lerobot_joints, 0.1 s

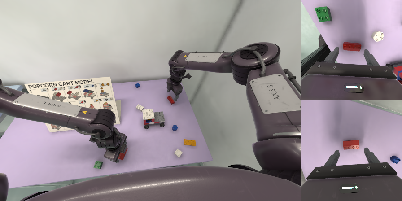R joints 96 22 -126 63 -61 20 27, 600 -212 69, -1 0 -100, -95 -30 1, 80. L joints 96 33 -127 132 -60 -17 69, 280 128 49, 0 0 -100, 92 -39 0, 80. Torso joints 714. Base. Camera 131 -9 656, 60 -7 -80, -12 -99 0
{"right_j1.pos": 96.1, "right_j2.pos": 21.8, "right_j3.pos": -126.4, "right_j4.pos": 62.9, "right_j5.pos": -61.2, "right_j6.pos": 20.2, "right_j7.pos": 26.9, "right_grip.pos": 73, "left_j1.pos": 96.5, "left_j2.pos": 32.7, "left_j3.pos": -126.9, "left_j4.pos": 131.7, "left_j5.pos": -60.4, "left_j6.pos": -17.3, "left_j7.pos": 69.5, "left_grip.pos": 73, "t1.pos": 713.6, "forward.pos": 0.0, "left.pos": 0.0, "turn_left.pos": 0.0}

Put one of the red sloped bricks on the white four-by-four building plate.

{"right_j1.pos": 94.1, "right_j2.pos": 20.8, "right_j3.pos": -127.0, "right_j4.pos": 60.1, "right_j5.pos": -59.8, "right_j6.pos": 20.3, "right_j7.pos": 25.8, "right_grip.pos": 73, "left_j1.pos": 96.4, "left_j2.pos": 32.7, "left_j3.pos": -127.0, "left_j4.pos": 131.7, "left_j5.pos": -60.3, "left_j6.pos": -17.5, "left_j7.pos": 69.5, "left_grip.pos": 73, "t1.pos": 713.8, "forward.pos": 0.0, "left.pos": 0.1, "turn_left.pos": 0.0}
